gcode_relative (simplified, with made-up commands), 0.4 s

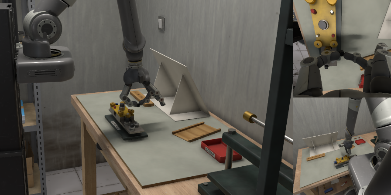R 449 83 124, 10 2 -100, 99 11 10, 9, tips 0 -18 158, 30 109 170, 0 14 159, -30 103 172. Base. Camera 55 -1498 707, 25 91 -32, 97 -25 3

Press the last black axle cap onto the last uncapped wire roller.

G91 G1 X-17.7 Y-50.5 Z-3.3 A0.0 B0.1 C0.6 S0.0
M100 (index) 0.0 1.2 -0.8
M100 (ring) 0.0 1.2 -0.6
